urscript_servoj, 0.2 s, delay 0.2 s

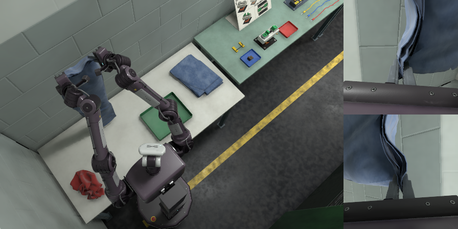R joints 159 1 -126 30 -64 49 39, 604 -80 1028, 83 31 -46, 48 1 88, 7. L joints 160 -8 -141 28 -64 53 45, 605 85 1024, 87 -9 -48, -48 0 -88, 7. Torso joints 933. Base. Camera -207 117 2206, 27 -24 -93, -64 -77 1
servoj([2.7721, 0.0217, -2.1931, 0.5274, -1.1114, 0.8618, 0.6831]) # right
rq_move(240) # right
servoj([2.8006, -0.1346, -2.4605, 0.4847, -1.1184, 0.9330, 0.7828]) # left
rq_move(238) # left
set_torso([0.933])
set_base([0.000, 0.000, 0.0000])

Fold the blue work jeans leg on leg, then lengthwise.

servoj([2.7612, 0.0200, -2.1935, 0.5218, -1.1031, 0.8558, 0.6845]) # right
rq_move(243) # right
servoj([2.7894, -0.1341, -2.4583, 0.4798, -1.1107, 0.9238, 0.7860]) # left
rq_move(243) # left
set_base([-0.001, 0.000, -0.0001])
